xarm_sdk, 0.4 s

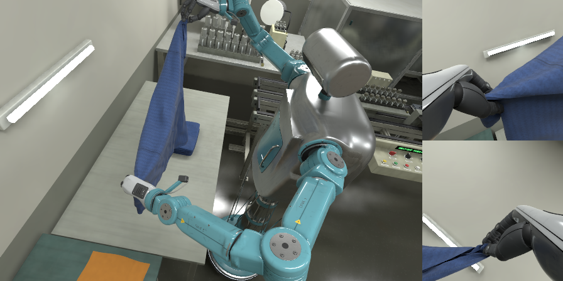R 538 -256 870, 69 23 -69, 67 17 72, 0, tips 12 37 125, 22 48 125, 5 51 124. L 565 300 547, 36 -50 -79, -91 0 -41, 0, tips 16 -37 126, 22 -52 126, 3 -44 124. Base. Camera 342 680 1219, 1 -69 -73, -98 -15 13
right.set_servo_cartesian([538.0, -255.6, 870.1, 133.5, -2.3, 106.2])
right.set_gripper_position(0)
right.move_thumb(12.0, 37.1, 124.6)
right.move_index(21.9, 48.3, 125.0)
right.move_middle(5.5, 51.2, 124.5)
left.set_servo_cartesian([565.1, 299.8, 547.3, -152.4, -27.2, -103.4])
left.set_gripper_position(0)
left.move_thumb(16.0, -37.2, 125.6)
left.move_index(22.0, -51.6, 126.0)
left.move_middle(3.0, -44.1, 124.4)
base.move(0.0, 0.0, 0.0)

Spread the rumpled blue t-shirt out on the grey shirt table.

right.set_servo_cartesian([555.5, -283.9, 833.6, 134.0, -2.7, 107.8])
right.move_thumb(19.0, 67.9, 110.5)
right.move_index(18.4, 29.3, 115.1)
right.move_middle(5.2, 43.0, 119.9)
left.set_servo_cartesian([572.0, 321.7, 623.2, -149.2, -20.2, -103.8])
left.move_thumb(18.8, -70.0, 110.4)
left.move_index(18.5, -29.5, 116.1)
left.move_middle(4.9, -36.9, 119.9)
base.move(-0.1, 0.0, 0.0)
